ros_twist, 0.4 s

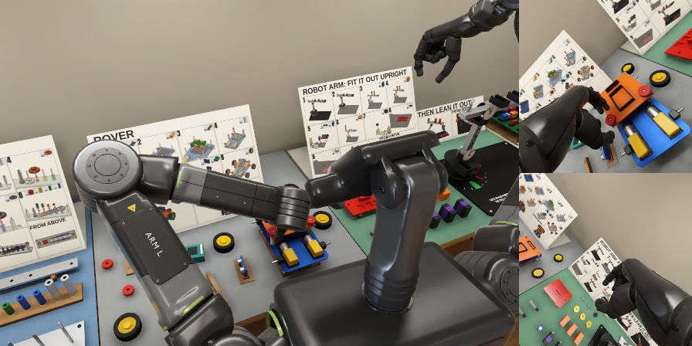R 461 -350 409, 0 0 -100, 91 42 0, 17, tips 15 24 124, 15 69 126, 6 44 74, -10 40 66, -21 40 59. L 375 39 117, 9 0 -100, -99 7 -9, 41, tips 10 -17 123, 21 -73 125, 4 -73 125, -9 -41 57, -21 -41 52. Base. Camera -156 249 758, 73 -23 -64, -30 -95 0

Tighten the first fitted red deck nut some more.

right_twist: {linear: {x: 0.000, y: 0.000, z: 0.000}, angular: {x: 0.00, y: 0.00, z: 0.00}}
right_gripper: {position: 0.018}
right_thumb: {thumb_x: 0.000, thumb_y: 0.000, thumb_z: 0.000}
right_index: {index_x: 0.000, index_y: 0.000, index_z: 0.000}
right_middle: {middle_x: 0.000, middle_y: 0.000, middle_z: 0.000}
right_ring: {ring_x: 0.000, ring_y: 0.000, ring_z: 0.000}
right_little: {little_x: 0.000, little_y: 0.000, little_z: 0.000}
left_twist: {linear: {x: 0.010, y: 0.003, z: 0.000}, angular: {x: -0.02, y: -0.01, z: 0.59}}
left_gripper: {position: 0.041}
left_thumb: {thumb_x: 0.000, thumb_y: 0.000, thumb_z: 0.000}
left_index: {index_x: 0.000, index_y: 0.000, index_z: 0.000}
left_middle: {middle_x: 0.000, middle_y: 0.000, middle_z: 0.000}
left_ring: {ring_x: 0.000, ring_y: 0.000, ring_z: 0.000}
left_little: {little_x: 0.000, little_y: 0.000, little_z: 0.000}
cmd_vel: {linear: {x: 0.000, y: 0.000}, angular: {z: 0.000}}
